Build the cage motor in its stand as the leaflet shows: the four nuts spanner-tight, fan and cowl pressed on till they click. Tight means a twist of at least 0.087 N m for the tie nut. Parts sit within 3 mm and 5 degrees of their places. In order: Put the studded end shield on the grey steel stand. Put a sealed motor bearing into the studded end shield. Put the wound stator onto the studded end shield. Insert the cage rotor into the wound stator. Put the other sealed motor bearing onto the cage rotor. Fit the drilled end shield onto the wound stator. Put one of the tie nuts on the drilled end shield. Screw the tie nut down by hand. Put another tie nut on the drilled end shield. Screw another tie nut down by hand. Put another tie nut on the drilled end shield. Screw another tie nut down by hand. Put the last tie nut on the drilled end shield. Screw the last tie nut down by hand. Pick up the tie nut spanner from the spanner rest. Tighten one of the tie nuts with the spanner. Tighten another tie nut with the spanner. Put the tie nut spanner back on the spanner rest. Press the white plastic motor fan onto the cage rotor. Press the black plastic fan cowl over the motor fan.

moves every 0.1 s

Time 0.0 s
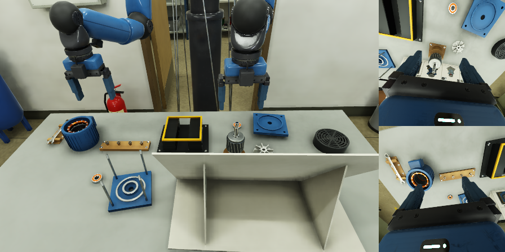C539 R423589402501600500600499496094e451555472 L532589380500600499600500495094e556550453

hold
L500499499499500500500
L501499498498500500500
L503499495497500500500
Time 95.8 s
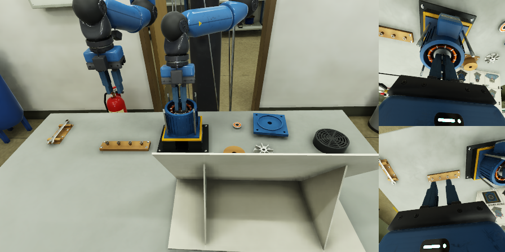C539 R439584402501600500600499496023e456545478 L489598394499596474600500495011e545541467

L500500501
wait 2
L500501501500500501515
L500500500500500501508
hold
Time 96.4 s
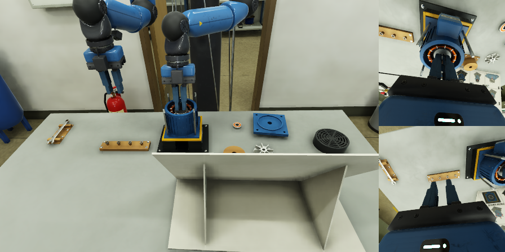C539 R439584402501600500600499496023e456545478 L489598394499596473600500495011e545541467

hold
hold
hold
hold
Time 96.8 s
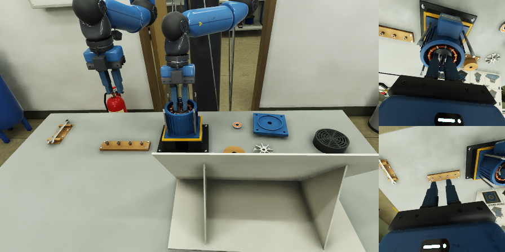C539 R439584402501600500600499496023e456545478 L489599394498596473600500495019e545541467

L501499501
hold
hold
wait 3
L499500499
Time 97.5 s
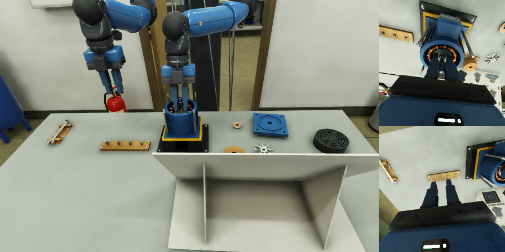C539 R439584402501600500600499496023e456545478 L489598394498596473600500495019e546541467

hold
hold
hold
L500497501
L500494501
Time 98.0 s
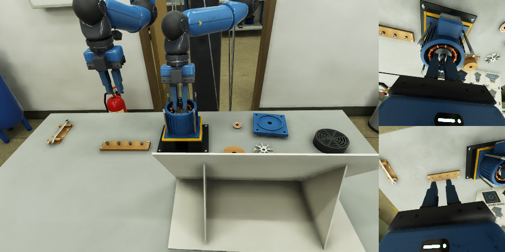C539 R439584402501600500600499496023e456545478 L489598394498596473600500495019e545541467

L501489501
L501484501
L500478501
L501474501500500500503
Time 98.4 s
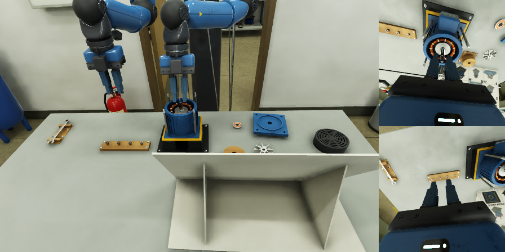C539 R439584402501600500600499496023e456545478 L489591395498596473600500495019e545541467

L507477502501500499500
L514482503503500499507
L521489503505500500500
L527496503506500500505
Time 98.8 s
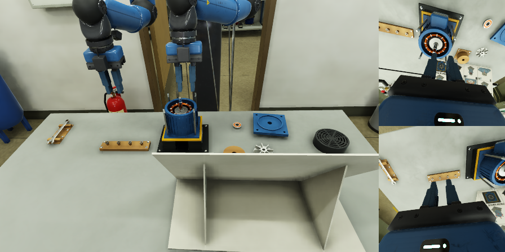C539 R439584402501600500600499496023e456545478 L496583396499598478600500495031e547542467

L530501503507500499500
L528503505506500499503
L525507507505500500500
L523512509505500500504
